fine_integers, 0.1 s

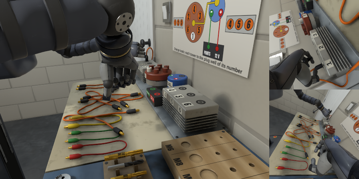R 391 -309 144, -16 6 -98, 34 94 0, 11, tips 17 28 106, 17 66 108, 6 43 74, -10 40 66, -21 39 59. L 623 239 119, 83 39 -39, -42 91 0, 12, tips 16 -27 109, 18 -62 106, 6 -45 63, -10 -43 57, -22 -41 51. Base. Camera 372 -721 321, 18 91 -37, 97 -21 -6
39060,-30894,14387,-5136,-29247,-465,1134,1713,2833,10596,1729,6602,10810,609,4332,7381,-987,4049,6640,-2094,3869,5944,62271,23911,11851,-4295,19401,2875,1209,1619,-2662,10857,1840,-6219,10642,648,-4522,6349,-968,-4266,5684,-2189,-4145,5146,0,0,0

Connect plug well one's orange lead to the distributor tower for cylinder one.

39040,-30922,14359,-5136,-29249,-469,1156,1720,2814,10598,1704,6607,10811,605,4334,7375,-993,4059,6658,-2063,3868,5941,59582,22605,14337,-4310,19406,2884,1292,1719,-2762,10657,1776,-6492,10707,648,-4522,6949,-968,-4066,6284,-2089,-3945,5746,-2,0,-2
